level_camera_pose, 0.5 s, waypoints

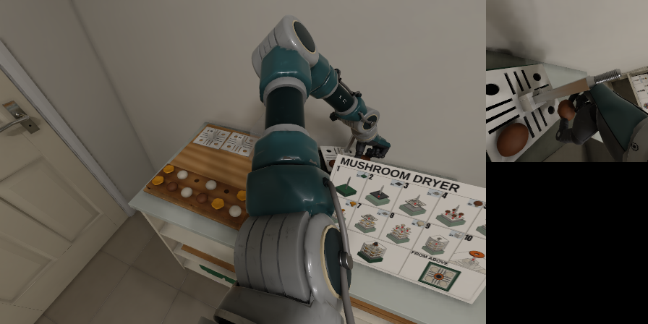R 439 486 485, 10 97 -22, 90 1 43, 22, tips 17 21 106, 17 72 108, 6 44 66, -10 42 58, -21 40 53. Base. Head -68 45. Camera 613, 0 71 70, 100 0 0
R610622371510597478590501543022t500500500i500500500m500500500r500500500l500500500 B500500500 E500500

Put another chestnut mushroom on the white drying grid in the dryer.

R609629373510597478590501543007t500504499i501496499m500500499
